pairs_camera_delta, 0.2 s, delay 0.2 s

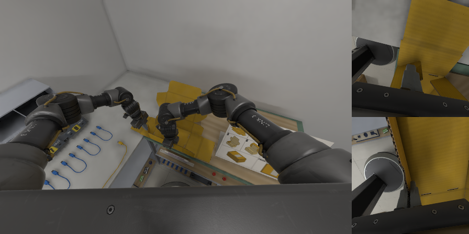R -23 173 729, 6 60 80, 40 -74 53, 3. L -202 77 798, 23 64 73, 40 -75 53, 0. Base. Head -1 54. Camera 756, 0 -58 -81

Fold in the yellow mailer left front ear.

R: position x=+0 y=+1 z=+1 rotation rx=-0.1 ry=-0.5 rz=-0.4 grip=-3 | L: position x=+11 y=-3 z=+2 rotation rx=+0.1 ry=+0.0 rz=-0.1 grip=+1 | base forward=+0 left=+0 turn_left=+0.0
